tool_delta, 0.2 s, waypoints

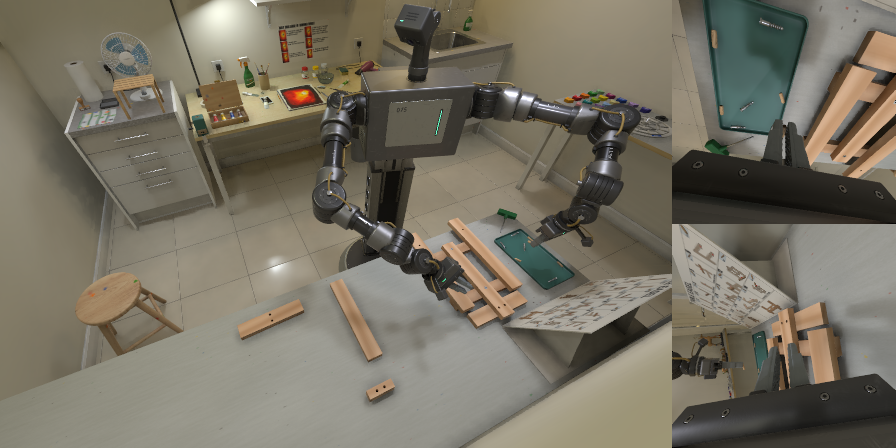R 385 829 506, 82 57 -7, -56 77 -30, 12. L 698 849 698, -18 97 17, -91 -9 -41, 6. Base. Camera 975, -1 73 69, 100 2 0

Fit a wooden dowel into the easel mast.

R500500501500500500501 L519537498491522520494 B500500500
